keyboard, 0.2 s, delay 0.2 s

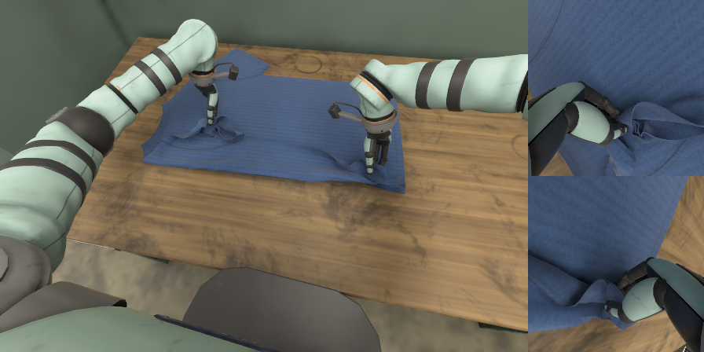R 234 485 274, -12 71 -69, 73 54 43, 2, tips 11 34 103, 17 48 104, 4 51 104. L -165 484 437, -12 74 -66, 8 -65 -75, 0, tips 11 -36 103, 17 -47 105, 3 -47 104. Base. Head 14 52. Camera 512, -4 88 48, 100 4 0

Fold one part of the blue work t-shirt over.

R> a1 s2 x2
